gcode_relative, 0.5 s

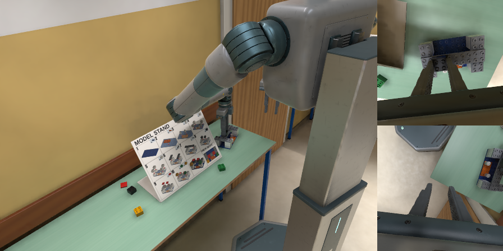R 360 -201 209, 0 0 -100, 83 56 0, 39. L 502 -6 81, 0 0 -100, 56 -83 0, 30. Base. Camera -449 701 853, 76 -39 -52, -49 -86 -8

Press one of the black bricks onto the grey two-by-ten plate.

T1 G91 G1 X0.8 Y0.0 Z-0.3 A0.0 B0.0 C0.0 S38.9
T2 G91 G1 X-0.1 Y-0.1 Z6.1 A0.0 B0.0 C0.0 S0.0
